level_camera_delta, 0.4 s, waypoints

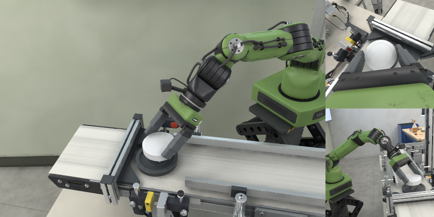R -51 551 575, -66 67 -34, -46 0 89, 87. Camera 618, -5 61 79, 100 7 0

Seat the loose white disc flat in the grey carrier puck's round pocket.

R489524499500499500490
